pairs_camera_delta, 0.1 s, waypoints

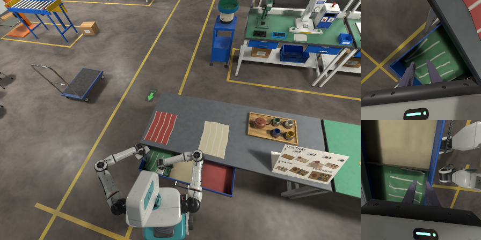R -145 464 1473, 3 50 87, -30 83 -47, 30. L -318 369 1550, 10 52 85, 72 -62 30, 39. Base. Camera 2284, -8 -51 -85

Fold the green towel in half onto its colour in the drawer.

R: position x=+0 y=+1 z=+0 rotation rx=-0.4 ry=+0.1 rz=-0.5 | L: position x=+11 y=-13 z=+8 rotation rx=+1.1 ry=+3.9 rz=+6.9 | base forward=+0 left=+0 turn_left=+0.0
